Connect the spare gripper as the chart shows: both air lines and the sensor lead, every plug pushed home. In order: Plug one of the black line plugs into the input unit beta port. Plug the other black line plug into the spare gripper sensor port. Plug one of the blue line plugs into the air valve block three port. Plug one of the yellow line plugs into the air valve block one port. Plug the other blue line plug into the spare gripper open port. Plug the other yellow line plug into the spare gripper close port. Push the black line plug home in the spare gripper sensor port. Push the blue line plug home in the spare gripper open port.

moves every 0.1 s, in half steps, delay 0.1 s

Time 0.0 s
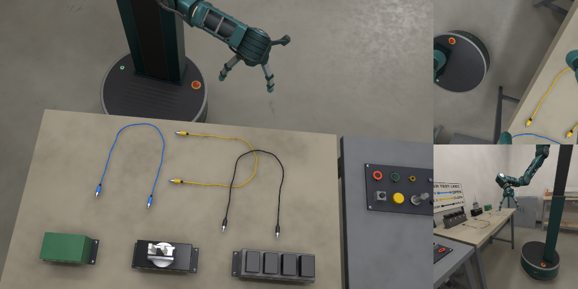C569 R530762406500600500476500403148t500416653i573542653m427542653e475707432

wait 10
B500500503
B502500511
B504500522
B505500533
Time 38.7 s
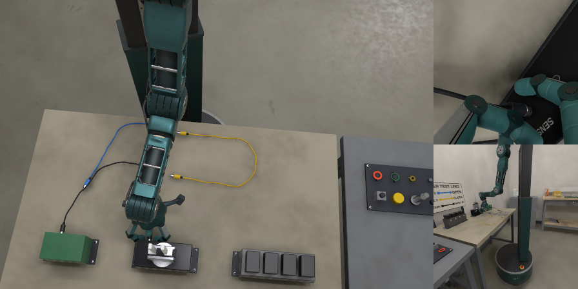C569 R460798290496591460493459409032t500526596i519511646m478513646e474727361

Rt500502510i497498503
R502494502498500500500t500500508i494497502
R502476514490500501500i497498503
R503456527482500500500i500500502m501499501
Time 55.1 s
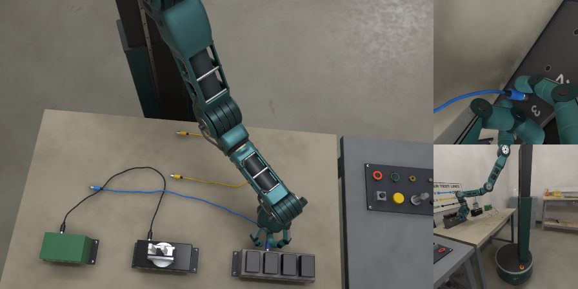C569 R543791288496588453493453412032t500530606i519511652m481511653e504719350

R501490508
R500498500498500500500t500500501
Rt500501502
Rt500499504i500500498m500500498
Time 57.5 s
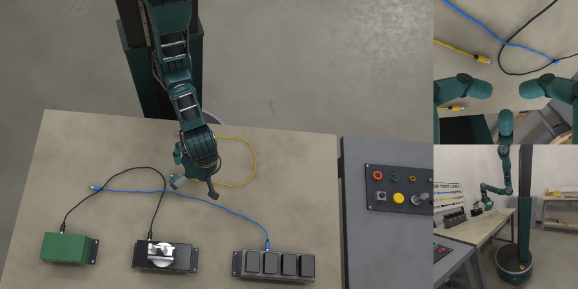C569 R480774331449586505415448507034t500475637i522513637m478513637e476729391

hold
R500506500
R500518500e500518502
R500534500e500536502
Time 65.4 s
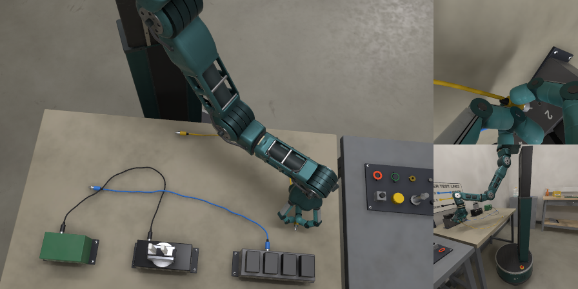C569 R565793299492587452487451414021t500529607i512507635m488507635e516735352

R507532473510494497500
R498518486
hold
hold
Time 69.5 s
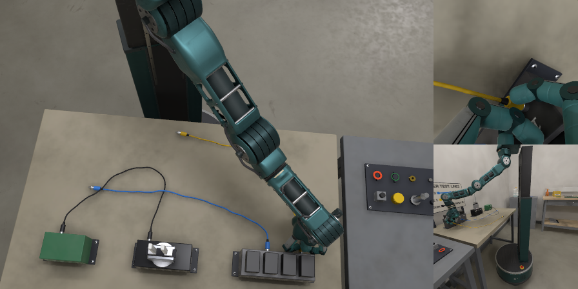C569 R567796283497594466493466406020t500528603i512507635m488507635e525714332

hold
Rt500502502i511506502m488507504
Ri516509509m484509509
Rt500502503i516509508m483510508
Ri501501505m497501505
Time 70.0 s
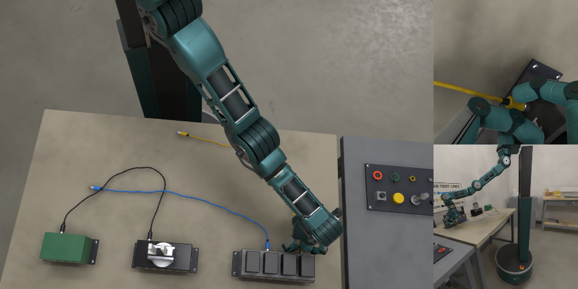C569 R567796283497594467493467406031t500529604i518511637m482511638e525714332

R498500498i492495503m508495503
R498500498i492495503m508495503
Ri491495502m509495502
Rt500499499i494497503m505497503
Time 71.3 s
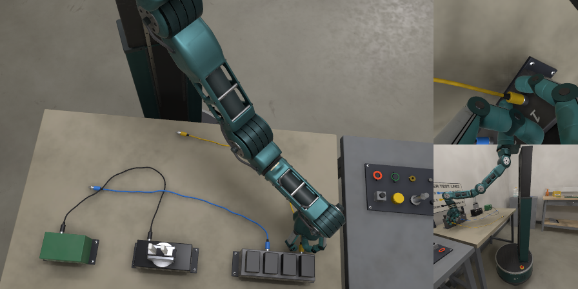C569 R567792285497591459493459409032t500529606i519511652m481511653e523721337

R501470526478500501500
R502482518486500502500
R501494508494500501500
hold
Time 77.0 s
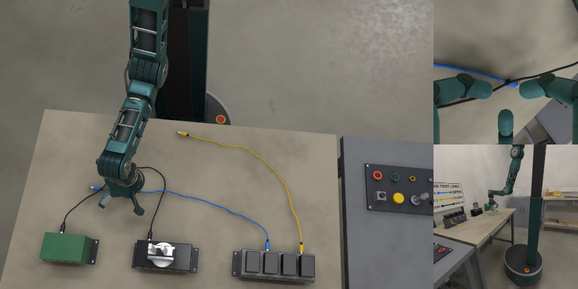C569 R426792323449586502414449503034t500475637i522513637m478513637e459728385

R477506508
hold
hold
hold
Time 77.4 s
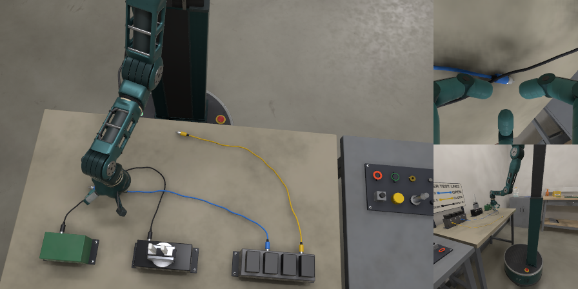C569 R420794325449586507415449510034t500475637i522513637m478513637e457728384

Rt500503505
Rt500508510
Rt500515503
Rt500524490
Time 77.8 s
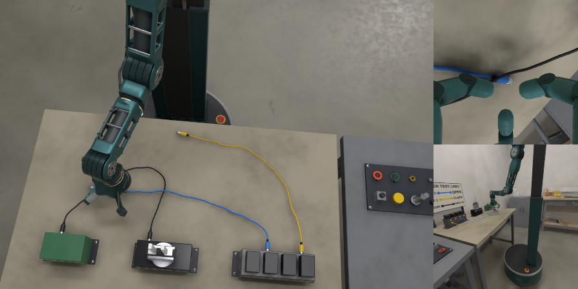C569 R420794325449586506415449510033t500477642i522513637m478513637e457728384

Rt500525487
Rt500524484
Rt500521482
Rt500519480
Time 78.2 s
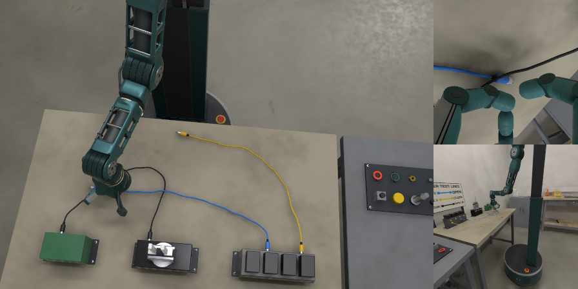C569 R420794325449586506415449510021t500506632i522513637m478513637e457728384

Rt500517481
Rt500511487
Rt500506493
hold
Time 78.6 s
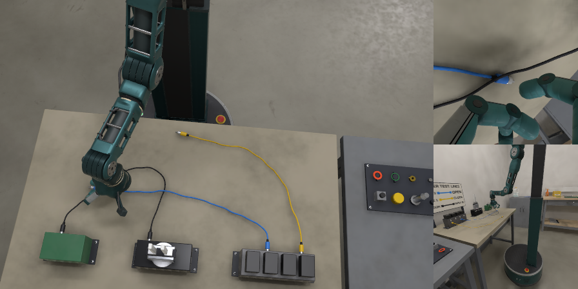C569 R420794325449586506415449510036t500528609i522513637m478513637e457728384

R498502500
R490508502500502500500
R481518505
R475534506
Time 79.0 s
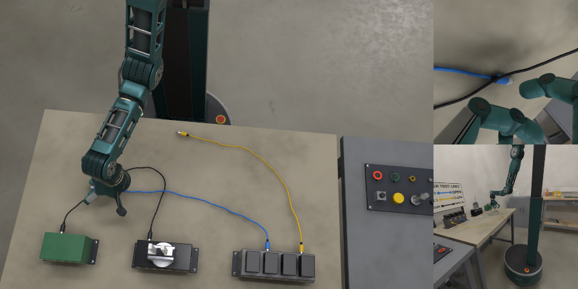C569 R419794325449586507415449511037t500530606i522513637m478513637e457728384

R475544506499500502500
R484538504
R496526501500500500500
R504512499
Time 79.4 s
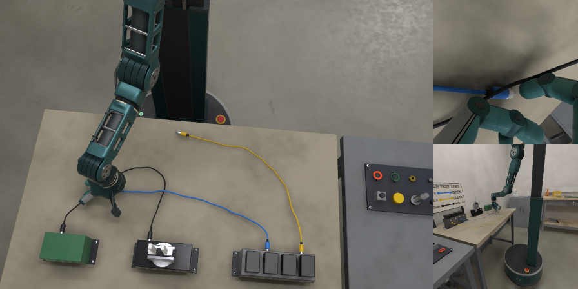C569 R414803326448585507415448511037t500530606i522513637m478513637e454727383

R508504498
R514500499
R518500500
R516500500
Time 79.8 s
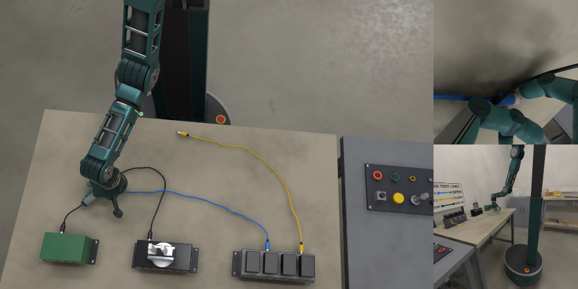C569 R416804326449585507415448511037t500530606i522513637m478513637e455727382

R512500499
R508500498
hold
hold
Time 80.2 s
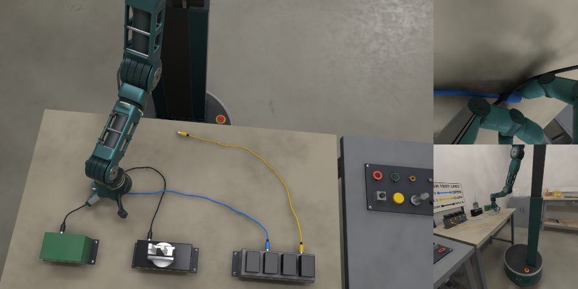C569 R419804325448585507415448511037t500529606i522513637m478513637e456727383

hold
hold
hold
hold
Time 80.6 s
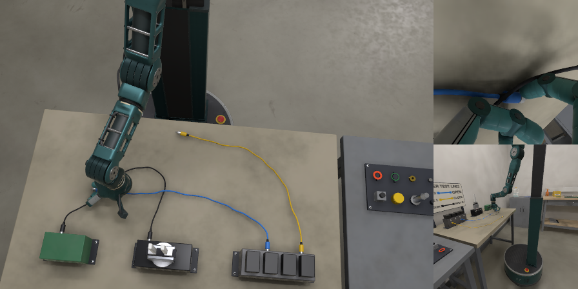C569 R419804325449585507415448511037t500530606i522513637m478513637e456727383

hold
hold
R503500497
R509500494
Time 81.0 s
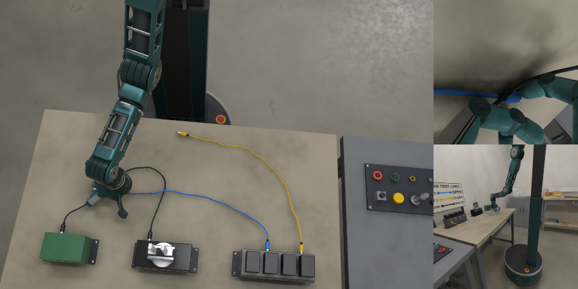C569 R419804325449585507415448511037t500529606i522513637m478513637e456727383

R511500493
R509502494
hold
hold
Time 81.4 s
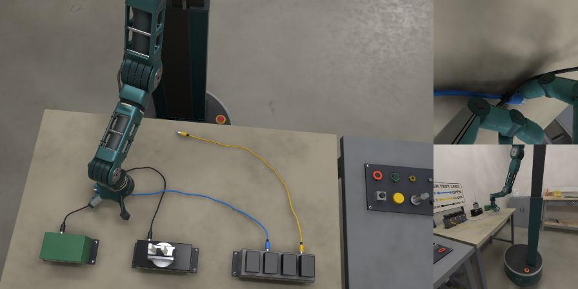C569 R420804324449585507415448511037t500530606i522513637m478513637e456727382

hold
hold
hold
hold
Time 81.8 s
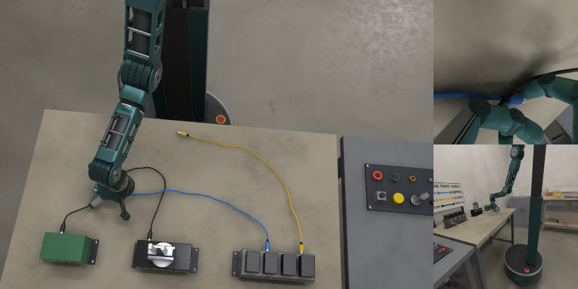C569 R421804324449585507415448511037t500530606i522513637m478513637e456727382

hold
hold
hold
hold
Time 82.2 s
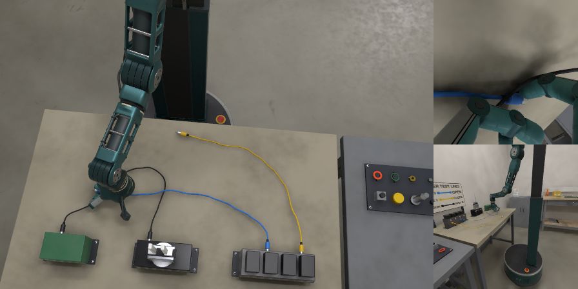C569 R421804324449585507415448511037t500530606i522513637m478513637e456727382

hold
hold
hold
hold
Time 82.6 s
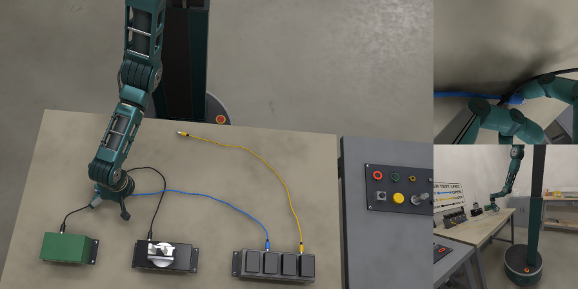C569 R421804324449585507415448511037t500530606i522513637m478513637e456727382

hold
hold
hold
hold
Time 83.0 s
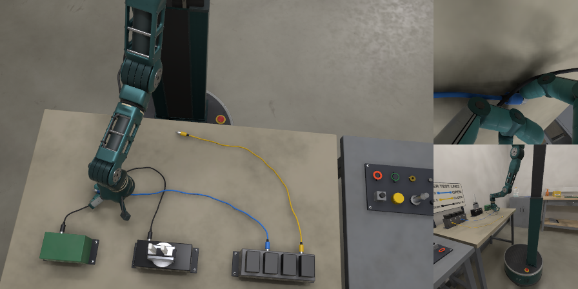C569 R421804324449586507415448511037t500529606i522513637m478513637e456727382

hold
hold
hold
hold
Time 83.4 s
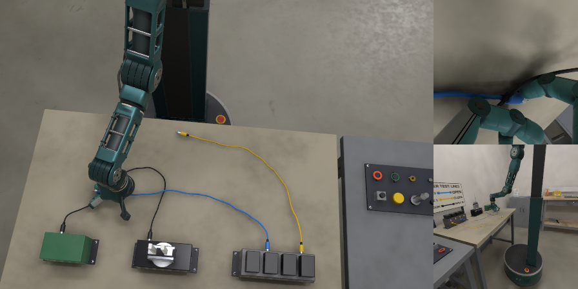C569 R421804324449585507415448511037t500530606i522513637m478513637e456727382

hold
hold
hold
hold
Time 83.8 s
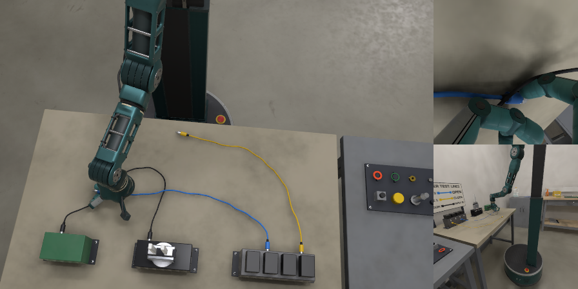C569 R421804324449585507415448511037t500529606i522513637m478513637e456727382

hold
hold
hold
hold
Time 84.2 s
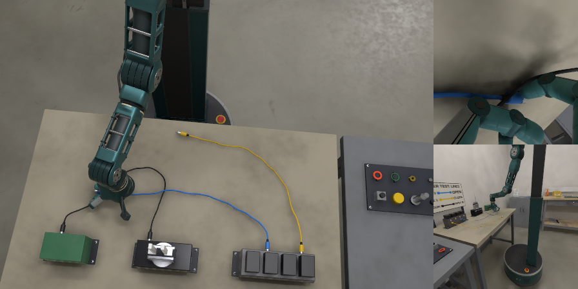C569 R421804324449585507415448511037t500530606i522513637m478513637e456727382

R501500496500510500500
R502498493500522500500
R504498491500532500500
R504500491500538500500
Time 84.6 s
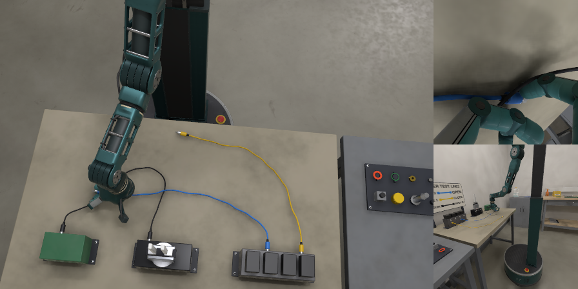C569 R421804323449585511416448518037t500530606i522513637m478513637e456726380

R504500491500532500500
R503500495500522500500
hold
hold
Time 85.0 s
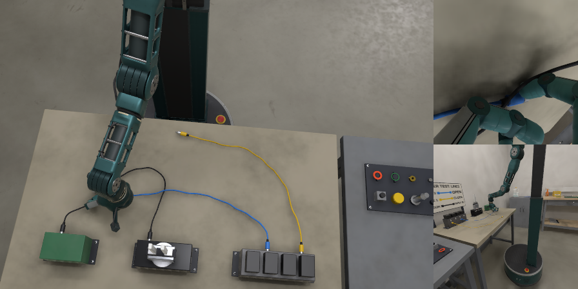C569 R422804322453585523423448537037t500530606i522513637m478513637e455723375

R500500500
hold
hold
hold
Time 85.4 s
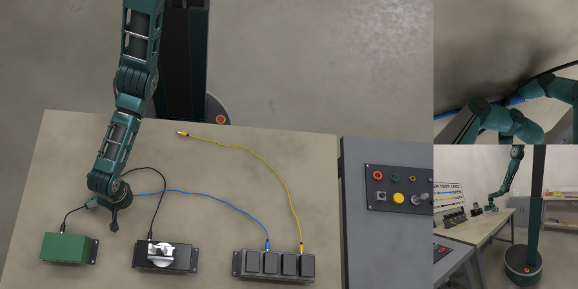C569 R422804322453585523423448538037t500530606i522513637m478513637e455723374

hold
Ri496498501m504498501
Ri492495503m508495503
Ri489493497m511493497
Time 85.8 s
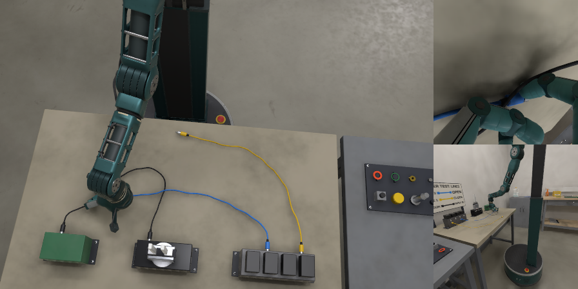C569 R422804322453585523423448537037t500529606i522513637m478512637e455723374

Ri485492489m514492489
Ri486492488m514492488
Ri486492488m514492488
Ri487492488m513492488
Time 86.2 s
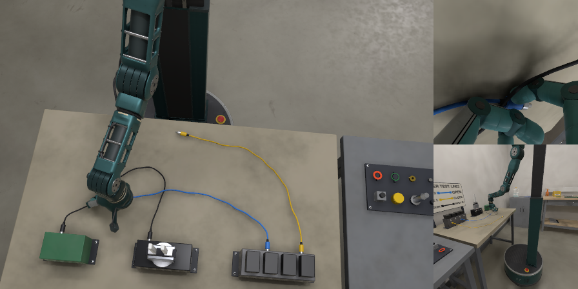C569 R422804322453585523423448537023t500530606i513507634m488507634e455723374

Rt500500499
Rt500500498
hold
hold
R500480500500496502500
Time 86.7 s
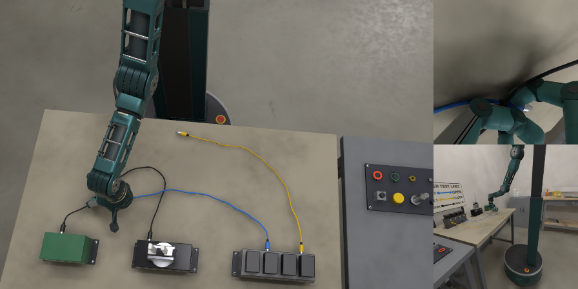C569 R422804322453585523423448537021t500530605i512507633m488507633e455723374

R500458500501490506500
R504438501502480508500
R511428502504468509500
R516440500504458507500
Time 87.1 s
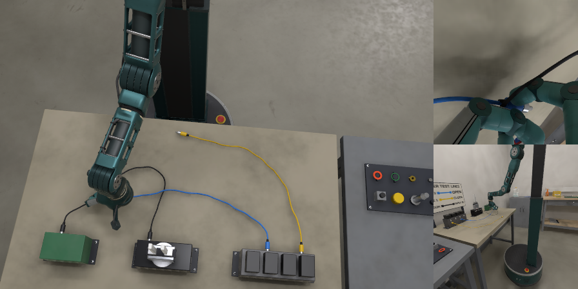C569 R422796322449584519422445531021t500530604i512507633m488507633e457725378

R522458497501450506500
R525472494501446504500
R525482494503446503500
R525488494502448501500
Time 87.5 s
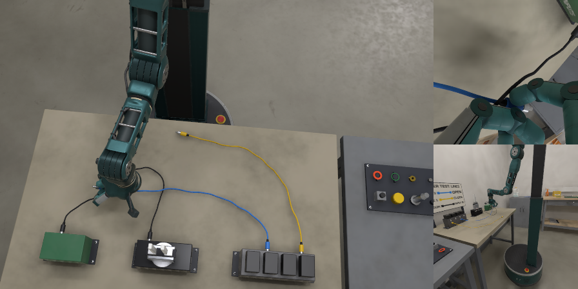C569 R426785321442581499419442501021t500529604i512507633m489507633e461729385

R525490494500448500500
R525490494500446500500
R525492494500446500500
R525494494500448500500
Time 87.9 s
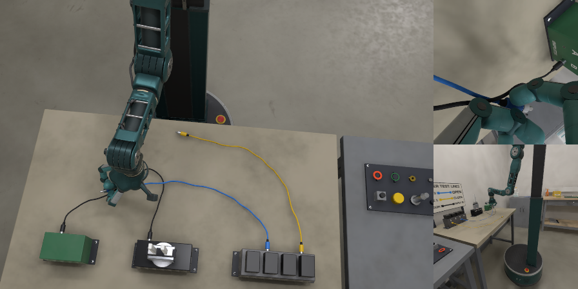C569 R432783319446581476426441468021t500530604i512507633m489507633e463731391

R525494492500448500500
R525494492500446500500
R525492494500446502500
R525492494500448502500
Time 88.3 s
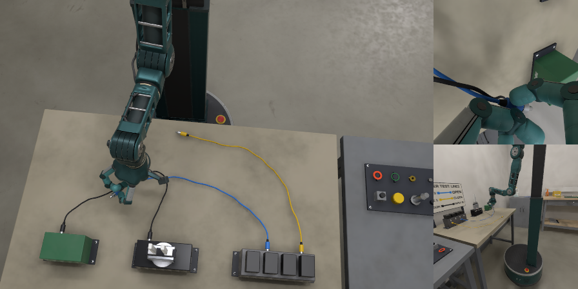C569 R438782317460581456445441441021t500529605i512507633m489507633e464732395

R523492492500452500500
R517494494500464500500
R512498497500478500500
R506500499500488500500
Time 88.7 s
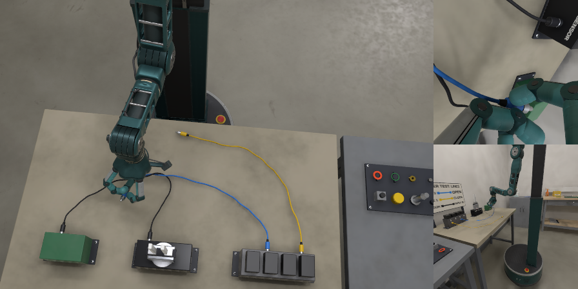C569 R443780315477581445469441426021t500530604i512507633m489507633e464732397

hold
hold
R519504495502498500500
R543510490504494499500
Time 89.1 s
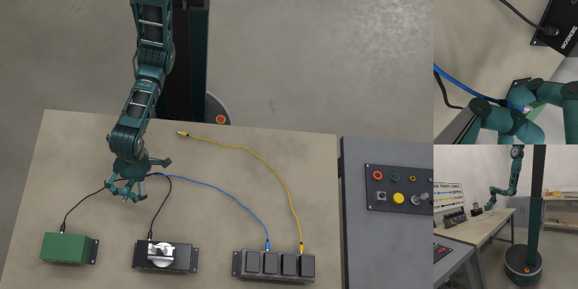C569 R444780315480581444473441424021t500530604i512507633m489507633e464732397

R568516482506488499500
R585520478506484499500
R593524478505482497500
R593524478507482496500
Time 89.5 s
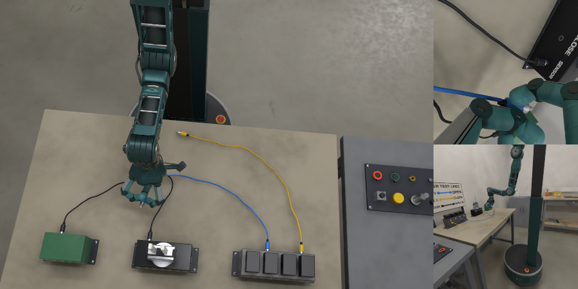C569 R458783311485583446479444420021t500529605i512507633m489507633e467731394

R591524478508484498500
R589528475508484498500
R574540466512486497500
R554550458516490496500
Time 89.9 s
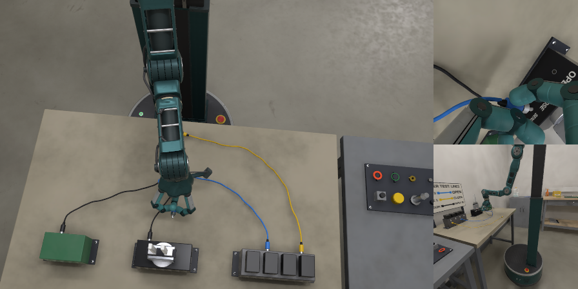C569 R478789306493586449489449415021t500530604i512507633m489507632e471729385

R526544463514494497500
R506532474510498498500
R498516490
hold
